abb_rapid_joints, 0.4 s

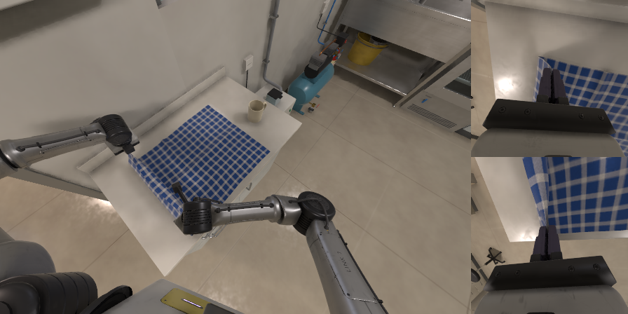R joints 54 -4 -92 115 48 -83 51, 219 190 114, -3 39 -92, 89 -40 -20, 2. L joints 81 83 -106 110 61 -81 -82, 380 555 115, -4 39 -92, 89 -40 -21, 3. Torso joints 449. Base. Head 18 64. Camera 218 19 696, 41 14 -90, 31 -95 0
T_ROB_R: MoveAbsJ [53.6,-4.0,-92.3,115.2,48.5,-83.4,50.9], vmax, fine, tool0;
T_ROB_R: g_MoveTo 2.5;
T_ROB_L: MoveAbsJ [81.4,83.3,-106.4,109.8,60.9,-80.9,-82.3], vmax, fine, tool0;
T_ROB_L: g_MoveTo 2.5;
Set_torso [448.6];
Set_base [0.0,0.0,0.0];
Set_head [18.1,64.1];

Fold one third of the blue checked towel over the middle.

T_ROB_R: MoveAbsJ [53.3,-4.1,-92.5,115.3,48.4,-83.4,51.1], vmax, fine, tool0;
T_ROB_R: g_MoveTo 0.0;
T_ROB_L: MoveAbsJ [81.3,83.5,-106.5,110.1,60.8,-81.0,-82.3], vmax, fine, tool0;
T_ROB_L: g_MoveTo 0.1;
Set_base [80.3,-36.0,0.0];
Set_head [18.0,64.1];
